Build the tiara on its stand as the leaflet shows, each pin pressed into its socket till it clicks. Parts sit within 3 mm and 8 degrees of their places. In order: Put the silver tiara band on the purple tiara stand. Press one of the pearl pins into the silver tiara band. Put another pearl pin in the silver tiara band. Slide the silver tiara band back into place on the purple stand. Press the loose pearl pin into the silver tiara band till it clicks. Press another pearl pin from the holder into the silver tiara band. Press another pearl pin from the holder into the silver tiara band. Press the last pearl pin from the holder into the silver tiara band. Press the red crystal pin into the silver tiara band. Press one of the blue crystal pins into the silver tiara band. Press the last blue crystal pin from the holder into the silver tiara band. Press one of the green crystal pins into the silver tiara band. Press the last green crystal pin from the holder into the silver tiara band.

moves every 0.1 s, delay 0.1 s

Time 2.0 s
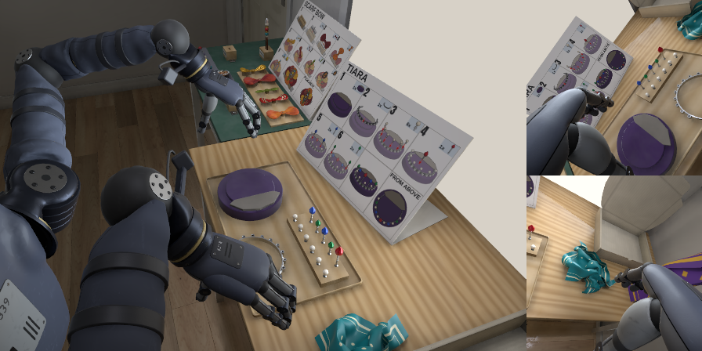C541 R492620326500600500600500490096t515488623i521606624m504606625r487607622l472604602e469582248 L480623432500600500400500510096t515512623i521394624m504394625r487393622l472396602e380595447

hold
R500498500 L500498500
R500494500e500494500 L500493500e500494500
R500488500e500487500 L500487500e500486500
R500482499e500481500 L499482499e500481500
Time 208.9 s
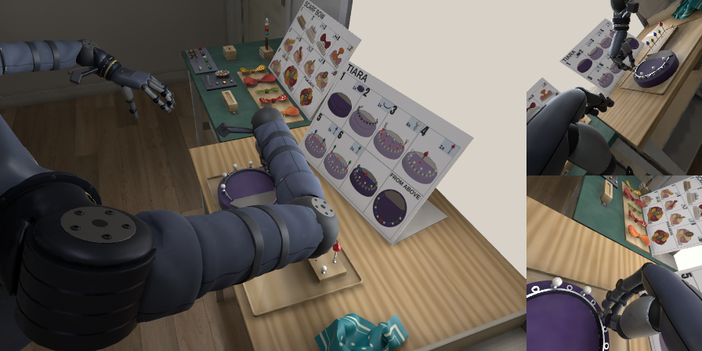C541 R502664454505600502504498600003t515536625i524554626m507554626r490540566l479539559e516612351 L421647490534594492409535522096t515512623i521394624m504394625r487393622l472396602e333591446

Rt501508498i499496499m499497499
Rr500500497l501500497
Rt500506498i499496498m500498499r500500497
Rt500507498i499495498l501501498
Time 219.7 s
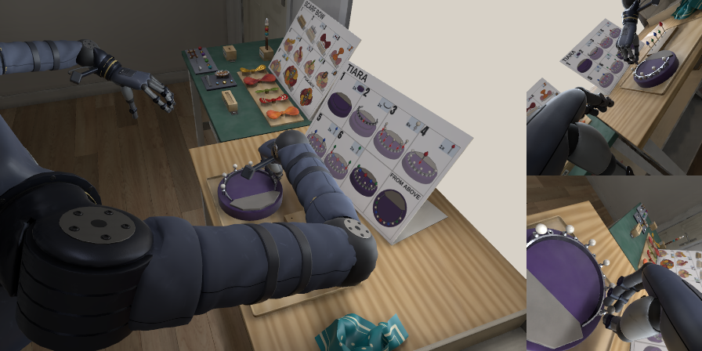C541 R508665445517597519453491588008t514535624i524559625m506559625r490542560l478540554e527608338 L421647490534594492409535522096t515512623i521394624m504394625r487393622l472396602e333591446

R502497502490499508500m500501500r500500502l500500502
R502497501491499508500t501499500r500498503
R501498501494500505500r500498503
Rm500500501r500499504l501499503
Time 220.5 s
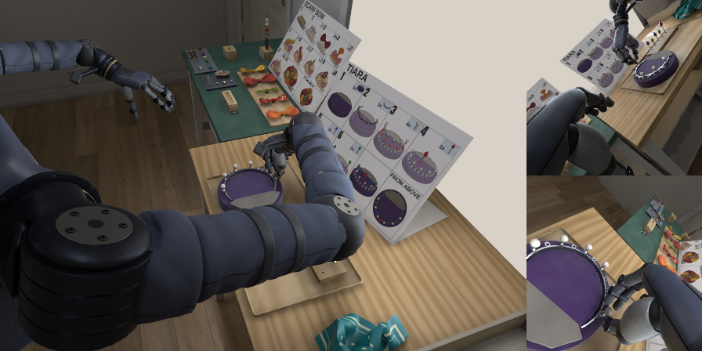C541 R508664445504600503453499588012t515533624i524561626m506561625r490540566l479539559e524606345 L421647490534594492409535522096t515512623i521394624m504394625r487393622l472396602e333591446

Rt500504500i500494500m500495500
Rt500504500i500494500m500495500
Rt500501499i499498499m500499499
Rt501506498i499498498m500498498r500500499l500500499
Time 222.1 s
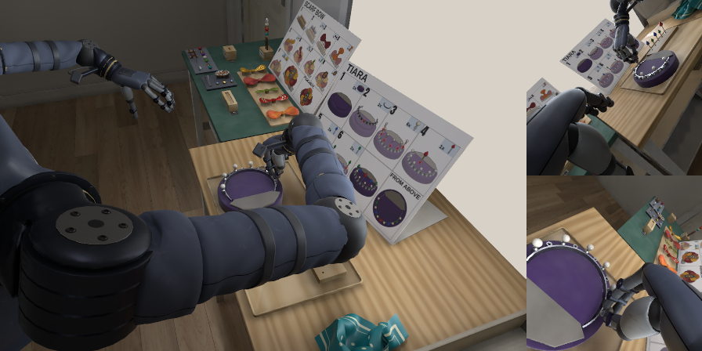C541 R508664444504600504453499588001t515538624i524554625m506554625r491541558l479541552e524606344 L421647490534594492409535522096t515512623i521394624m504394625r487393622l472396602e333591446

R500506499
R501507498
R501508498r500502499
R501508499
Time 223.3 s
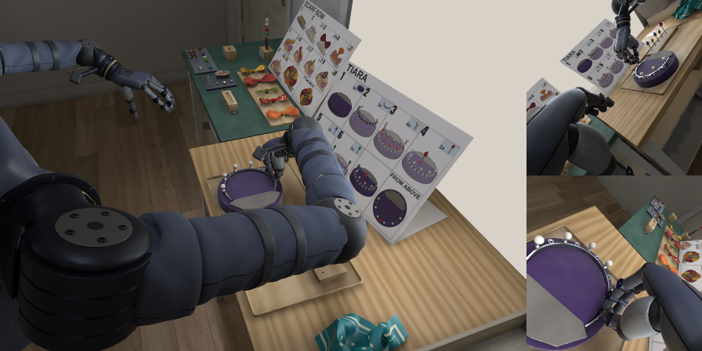C541 R508666444504600504453499588001t515538624i524554625m506554624r490543556l478541551e524606344 L421647490534594492409535522096t515512623i521394624m504394625r487393622l472396602e333591446

R500491499t500488501i501512500m501512501r500498507
R503486495t500489501i500510501r500499506l500500505
R510487482m500506500
R517491468t500498500
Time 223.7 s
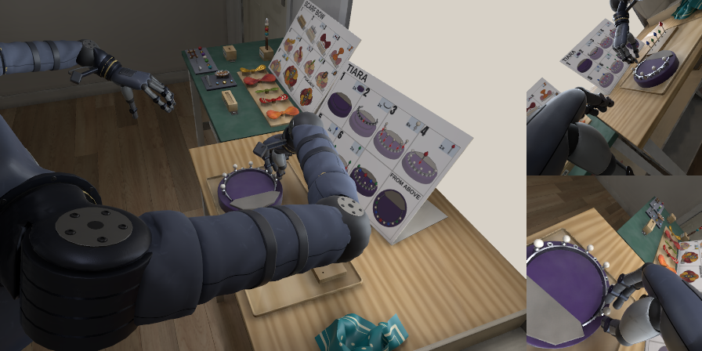C541 R508662443504600503453499588020t515529624i524565625m507565625r490540565l479539558e526604343 L421647490534594492409535522096t515512623i521394624m504394625r487393622l472396602e333591446

R523494458500500501500
R525494453e519494454
R525494452500499501500
R525495452
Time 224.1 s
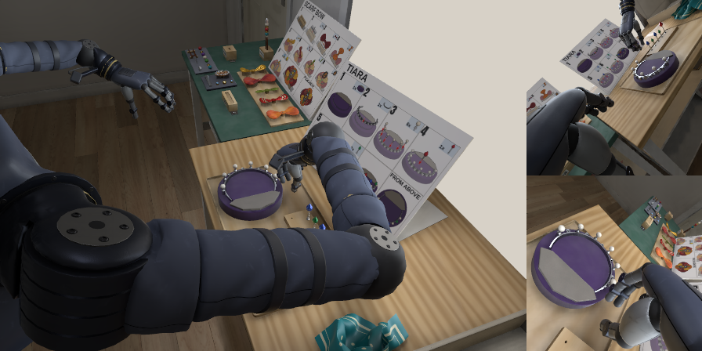C541 R517659427504600504453498588024t515527624i524566626m507566625r490540566l479539560e534603326 L421647490534594492409535522096t515512623i521394624m504394625r487393622l472396602e333591446

R525497452500500501500
R525497453
R525496453500500501500e505489455
R524496454
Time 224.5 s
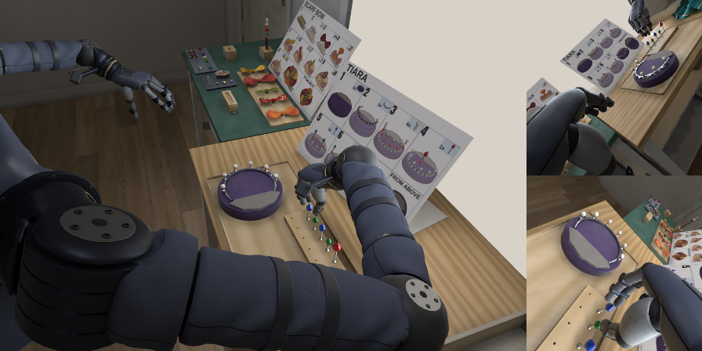C541 R528657406503600505453497588024t515527624i524566626m507566625r490540566l479539560e538600305 L421647490534594492409535522096t515512623i521394624m504394625r487393622l472396602e333591446

R521496460500500501500
R517497468
R513498478
R508499486
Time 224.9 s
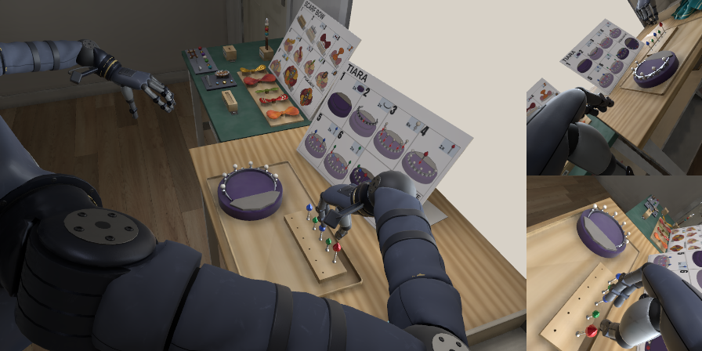C541 R537655388502600505453496588024t515527624i524566626m507566625r490540566l479539560e538596289 L421647490534594492409535522096t515512623i521394624m504394625r487393622l472396602e333591446

R504500493
hold
R500500500
hold
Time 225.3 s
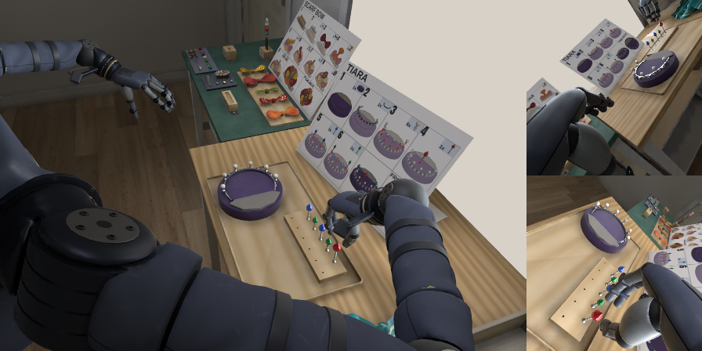C541 R539655384502600505453496588024t515527624i524566626m507566625r490540566l479539560e537595285 L421647490534594492409535522096t515512623i521394624m504394625r487393622l472396602e333591446

R500501500
R499506500
R499512499
R499516499
R500516500
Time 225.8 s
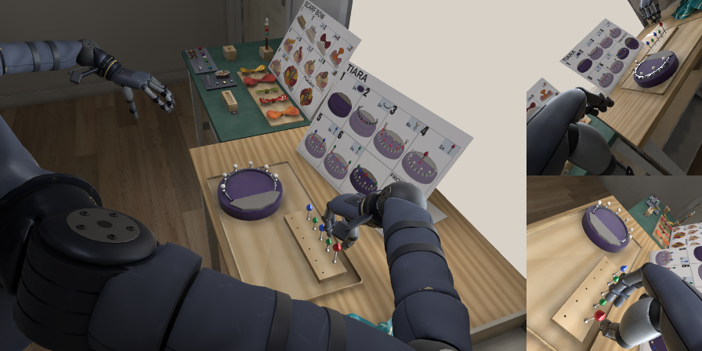C541 R539658384502600505453497588024t515527624i524566626m507566625r490540566l479539560e537596286 L421647490534594492409535522096t515512623i521394624m504394625r487393622l472396602e333591446

R500514500
R500509500
R500504500
hold
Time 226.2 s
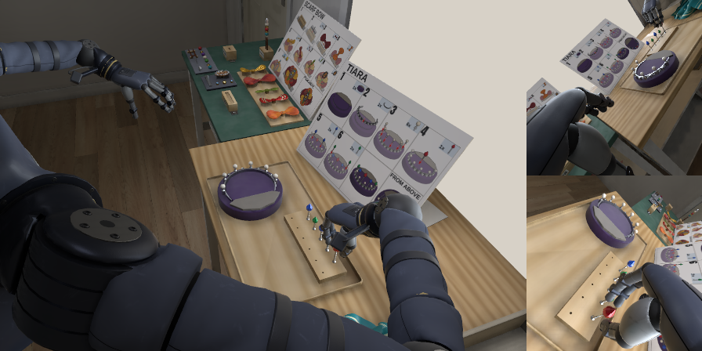C541 R539664384502600505453497588024t515527624i524566626m507566625r490540566l479539560e537598287 L421647490533594492409535522096t515512623i521394624m504394625r487393622l472396602e333591446

hold
Rt500506500i500494500m500495500
hold
Rt500505500i500494500m500495500
Rt500501500i500498500m500499500
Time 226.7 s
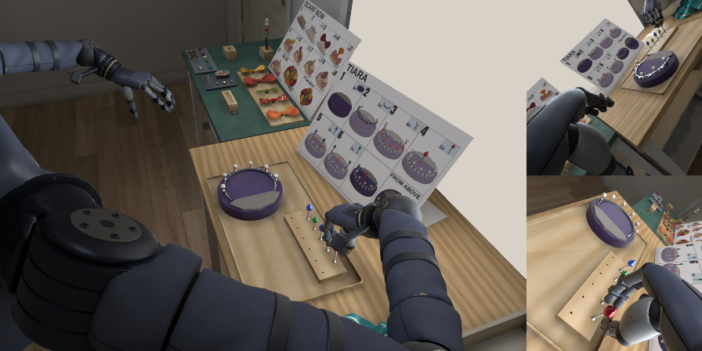C541 R539664384502600505453497588016t515531625i524562626m507563625r490540566l479539560e537598287 L421647490534594492409535522096t515512623i521394624m504394625r487393622l472396602e333591446

Rt500505499i499497499m500497499r500500499l500500499
Rt501510497i499495498m500496498r500500497l500500497
Rt501512496i499494498m499494498
Rr500500497l501500497
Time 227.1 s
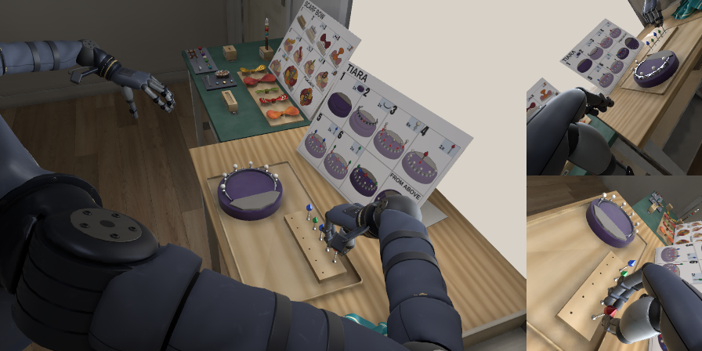C541 R539664384502600505453497588010t515534624i523559625m507560625r490540565l479539558e537598287 L421647490534594492409535522096t515512623i521394624m504394625r487393622l472396602e333591446

Ri499494498r500500497l501501498
Rt501509497l500501498
Rr500500497l500500498
Rl500500498
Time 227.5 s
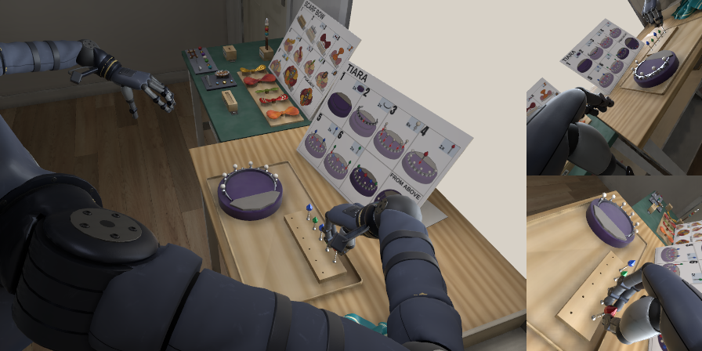C541 R539664384502600505453497588009t515535624i524559625m506559625r490540561l479540555e537598287 L421647490534594492409535522096t515512623i521394624m504394625r487393622l472396602e333591446

Rt500509497r500501497l500500498
R500497500
R500490500
R498481502r500501498l500501499e502490500
R495472507
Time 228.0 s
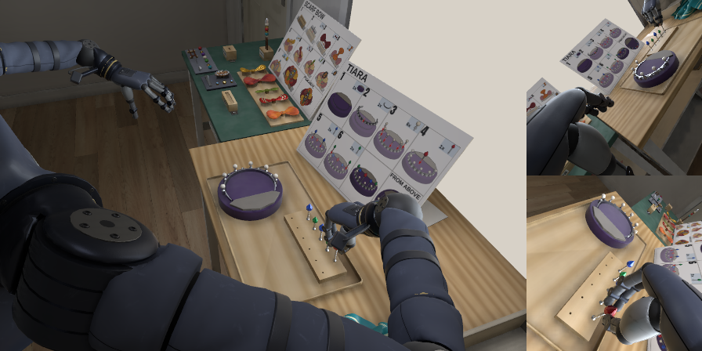C541 R539662384502600505453497588009t515535624i524558625m506559625r490541558l479540553e537598286 L421647490534594492409535522096t515512623i521394624m504394625r487393622l472396602e333591446

R488469516
R479471528r499501499l500501499
R473478536500500501500
R471485540
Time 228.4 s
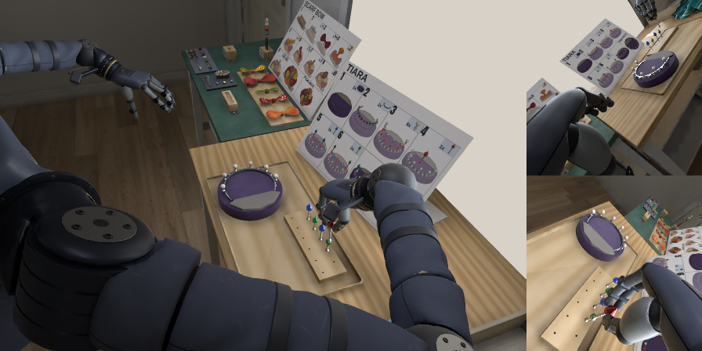C541 R534650391502600505453497588009t515535624i524558625m506559625r490542556l479541551e538594291 L421647490534594492409535522096t515512623i521394624m504394625r487393622l472396602e333591446

R470491541501500500500e502503538
R469495541
R469498541501500500500
R469501542
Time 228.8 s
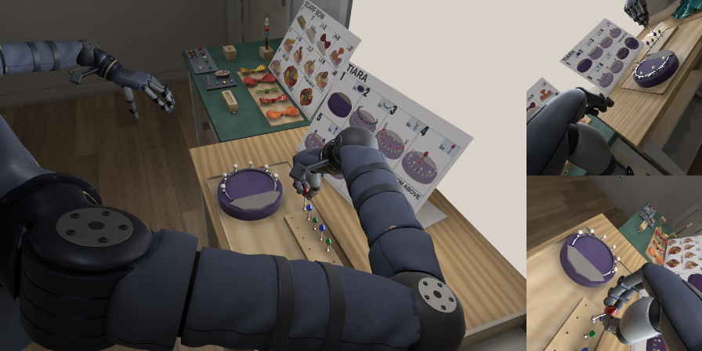C541 R521645409501600505453496588009t515535624i524558625m506559625r489543556l478542551e539596307 L421647490533594492409535522096t515512623i521394624m504394625r487393622l472396602e333591446

R469503541501500500500
R469504541e488503541
R470505541502500500500
R469507541
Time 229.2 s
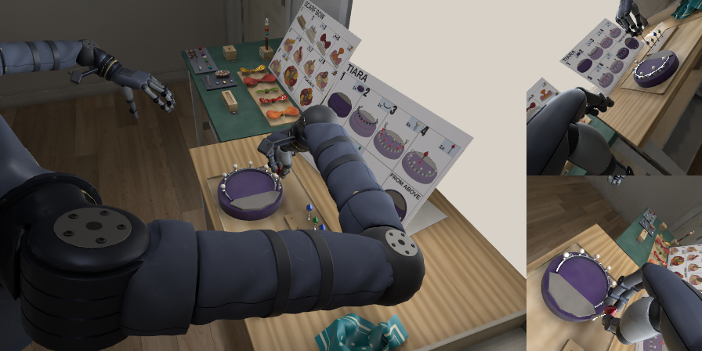C541 R508646427501600506453495588009t515535624i524558625m506559625r489543556l478542551e535599326 L421647490533594492409534522096t515512623i521394624m504394625r487393622l472396602e333591446

R469509540
R470508540501500500500
R473507536e478502535
R477507530
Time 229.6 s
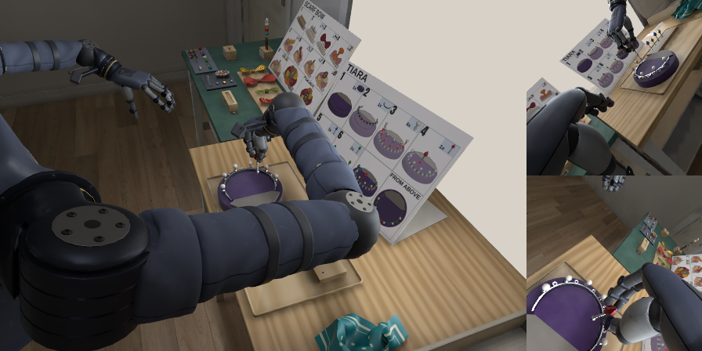C541 R494650446500600507452494588009t515535624i524558625m506559625r489543556l478542551e526601345 L421647490533594492409534522096t515512623i521394624m504394625r487393622l472396602e333591446

R483505522
R489503514
R495503507501500500500
R498503503
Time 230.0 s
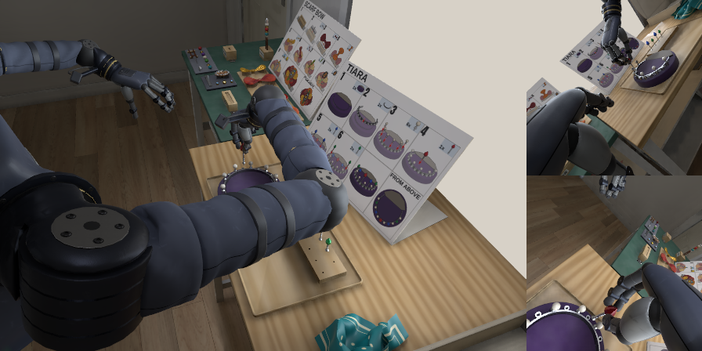C541 R486652456501600507452494588009t515535624i524558625m506559625r489543556l478542551e518602355 L421647490534594492409535522096t515512623i521394624m504394625r487393622l472396602e333591446

R500502501501500500500
R501502500
hold
hold
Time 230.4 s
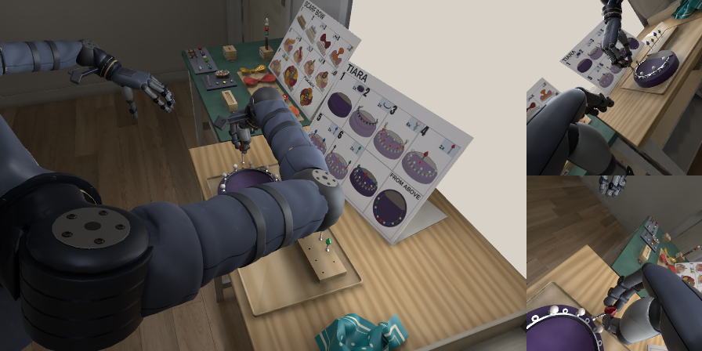C541 R486653457500600508452493588009t515535624i524558625m506559625r489543556l478542551e518602356 L421647490534594492409535522096t515512623i521394624m504394625r487393622l472396602e333591446

hold
R500502498
R500504498499500501500
R500505499
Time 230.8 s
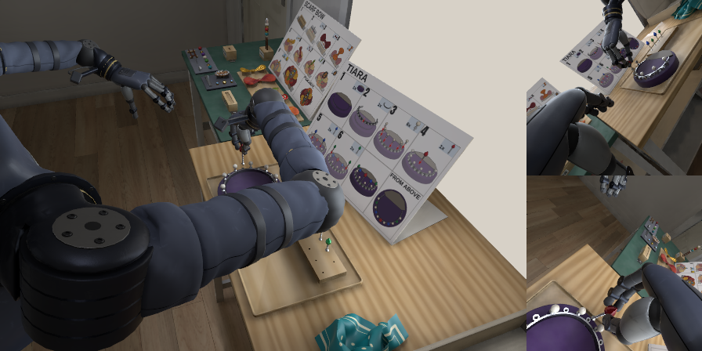C541 R486654457500600508452493588009t515535624i524558625m506559625r489543556l478542551e518603355 L421647490534594492409535522096t515512623i521394624m504394625r487393622l472396602e333591446

R500505500
R500505500
R500504501
hold
